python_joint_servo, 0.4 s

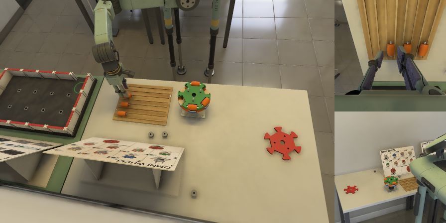R joints 81 93 -84 102 -85 95 -69, 663 -250 59, 0 0 -100, 100 0 0, 35. Torso joints 615. Base. Camera 1153 135 838, -45 -18 -88, -17 98 -12
arm.servo_j([1.413, 1.628, -1.470, 1.782, -1.488, 1.656, -1.201])
arm.gripper.move(0.035)
torso.move(0.615)
base.move(0.000, 0.000, 0.000)

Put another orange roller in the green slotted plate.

arm.servo_j([1.419, 1.614, -1.490, 1.789, -1.513, 1.637, -1.201])
